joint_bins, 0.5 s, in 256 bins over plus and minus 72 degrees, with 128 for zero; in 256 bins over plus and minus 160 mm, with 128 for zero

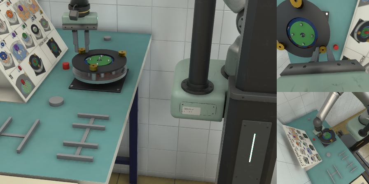R joints -46 47 45 95 -39 54 -84, 166 540 91, 0 0 -100, -17 99 0, 23. Torso joints 531. Camera -1028 182 614, 86 12 -49, 14 -99 1

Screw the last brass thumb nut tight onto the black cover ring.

114 121 107 127 147 122 207 1 128
